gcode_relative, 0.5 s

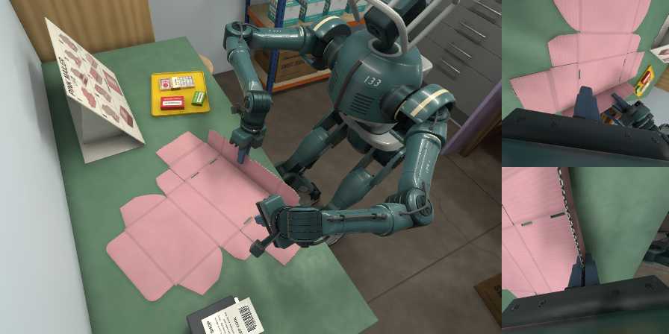R 495 -33 47, 23 6 -97, -94 -25 -24, 3. L 592 205 119, 0 -58 -82, 0 -82 58, 0. Base. Camera 863 487 823, -38 -49 -79, -84 54 7

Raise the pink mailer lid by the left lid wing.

T1 G91 G1 X-20.7 Y0.0 Z0.1 A0.0 B0.0 C0.0 S0.0
T2 G91 G1 X0.0 Y0.0 Z0.0 A0.0 B0.0 C0.0 S0.5
M100 (base) 19.3 0.0 0.0
